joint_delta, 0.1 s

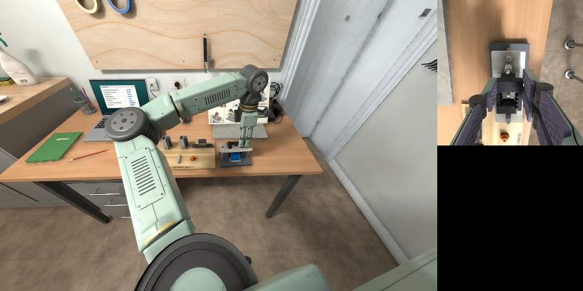R joints -20 101 78 103 76 99 17, 634 -261 136, 0 0 -100, -98 21 0, 33. Torso joints 560. Base. Camera 234 -25 552, 67 -21 -71, -30 -95 0

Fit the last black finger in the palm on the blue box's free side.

R498491512508511490498490 B500500500
